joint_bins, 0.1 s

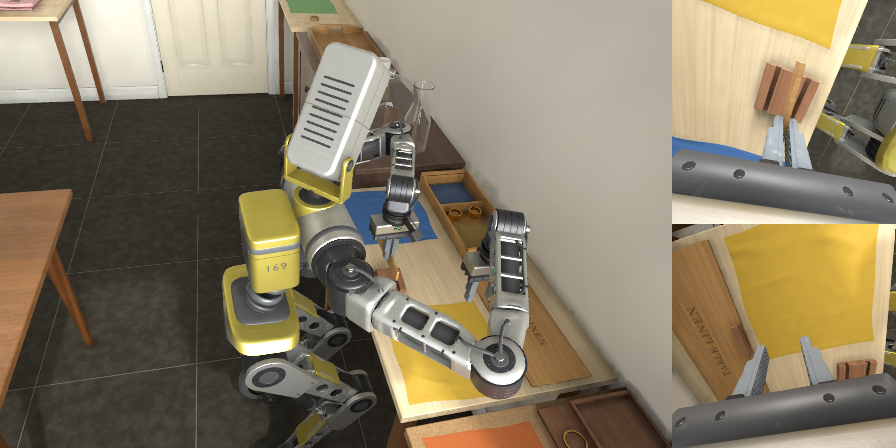R joints 95 58 -75 119 102 -105 -21, 367 -226 145, 0 0 -100, -100 10 0, 40. L joints 93 10 -80 126 98 -97 23, 240 -10 98, 0 0 -100, -100 6 0, 5. Torso joints 279. Base. Camera -198 -786 936, 26 71 -65, 95 -29 6

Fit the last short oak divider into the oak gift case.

128 128 128 128 128 128 128 93 128 136 128 124 127 127 129 0 128 128 128 128
